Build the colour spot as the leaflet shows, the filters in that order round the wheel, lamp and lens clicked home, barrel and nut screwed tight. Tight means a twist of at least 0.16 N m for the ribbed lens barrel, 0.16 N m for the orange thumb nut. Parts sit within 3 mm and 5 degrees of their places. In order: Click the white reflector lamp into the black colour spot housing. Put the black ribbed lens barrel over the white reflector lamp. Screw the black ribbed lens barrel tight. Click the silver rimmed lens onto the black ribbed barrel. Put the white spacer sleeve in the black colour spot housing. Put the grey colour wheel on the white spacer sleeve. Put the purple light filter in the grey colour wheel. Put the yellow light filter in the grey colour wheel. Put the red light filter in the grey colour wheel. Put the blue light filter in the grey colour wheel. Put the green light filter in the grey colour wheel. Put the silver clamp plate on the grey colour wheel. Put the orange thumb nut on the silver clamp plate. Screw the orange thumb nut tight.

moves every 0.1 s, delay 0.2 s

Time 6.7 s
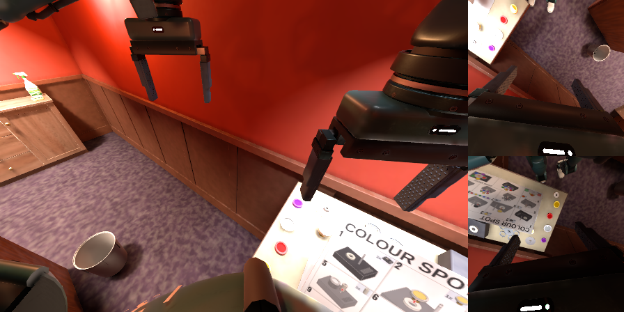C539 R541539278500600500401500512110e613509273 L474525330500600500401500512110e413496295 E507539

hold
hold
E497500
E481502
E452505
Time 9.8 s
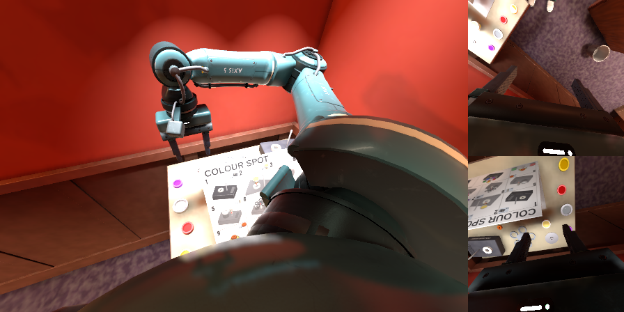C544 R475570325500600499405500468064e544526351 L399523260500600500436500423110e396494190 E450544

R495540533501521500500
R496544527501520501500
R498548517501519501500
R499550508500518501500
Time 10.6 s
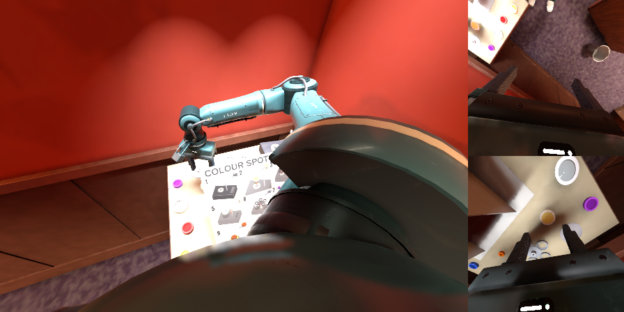C544 R472607344501600499403501523064e546540351 L399523260500600500436500423110e396494190 E450544

R500519499
R500506500
hold
hold
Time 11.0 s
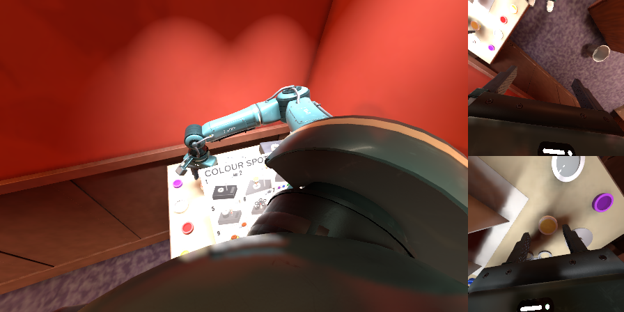C544 R472622344500600500406500533064e544546350 L399523260500600500436500423110e396494190 E450544

R499509502
R499518504
R500521504
R500518502
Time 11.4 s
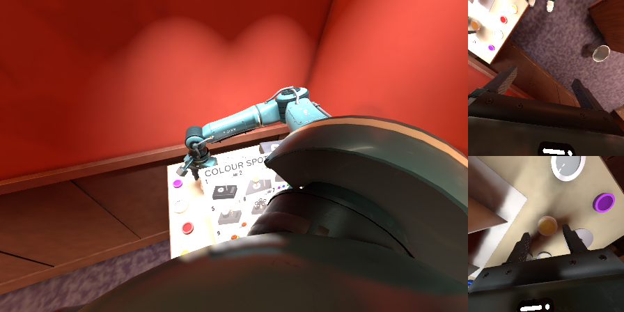C544 R472624344500600500406500533064e544547350 L399523260500600500436500423110e396494190 E450544

R500516501
R500514500
R500508500
hold
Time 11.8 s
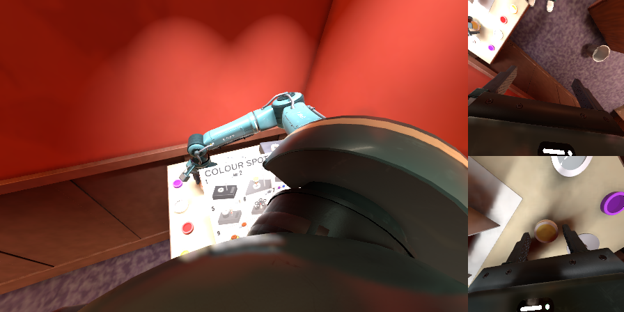C544 R472633346500600500406500533064e542550350 L399523260500600500436500423110e396494190 E450544

R500500500
hold
R500500500500500500460
R500500500500500500460
R500500500500500500460
R500500500500500500460
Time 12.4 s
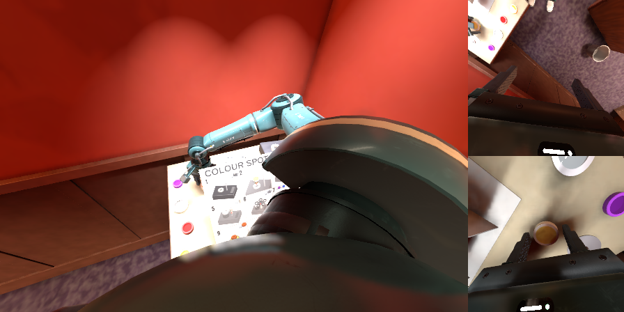C544 R472634345500600500406500533059e541551350 L399523260500600500436500423110e396494190 E450544

R500500500500500500460
R500500500500500500490
R500497500500500500490
R502485502500501500490
R507472505
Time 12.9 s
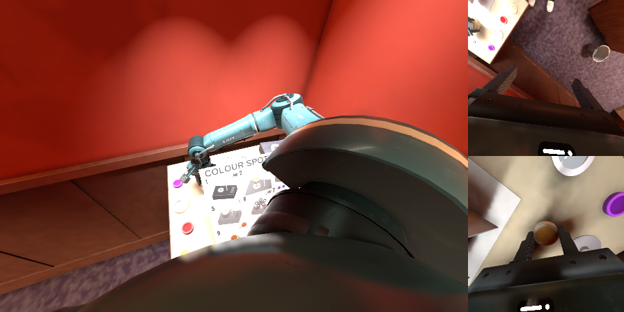C544 R472634345500600500406500533046e541551350 L399523260500600500436500423110e396494190 E450544

R521473514500502500500
R536481523500504499500
R543487528500505499500
R545489529500505500500
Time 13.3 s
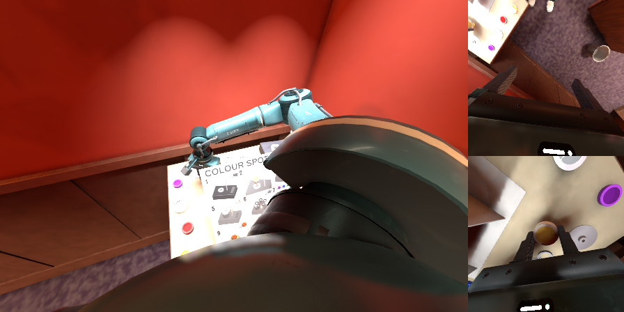C544 R476625348500600500406500535046e548547350 L399523260500600500436500423110e396494190 E450544

R545490528500505500500
R545489528500505499500
R545489529500506499500
R545490529500507500500
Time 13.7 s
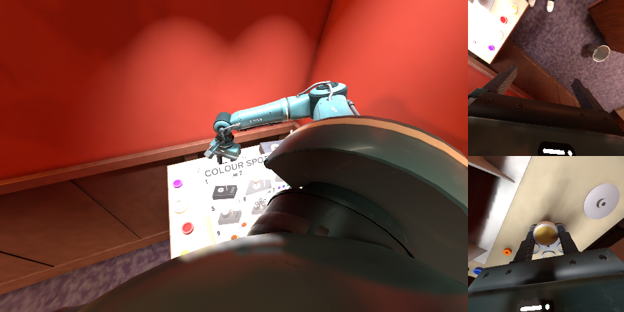C544 R496620361499600500409500542046e566542345 L399523260500600500436500423110e396494190 E450544

R545490528500506500500
R545489528500506499500
R545489528500506499500
R544490529500506499500
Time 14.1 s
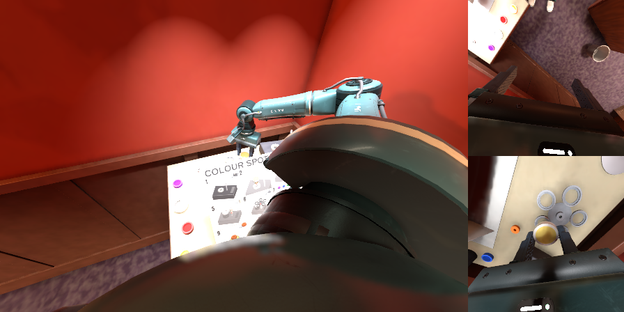C544 R516615373499600500413500550046e578537339 L399523260500600500436500423110e396494190 E450544

R544490529500506499500
R545490528500505500500
R545490528501505500500e508500494
R543492527501504499500e504502498
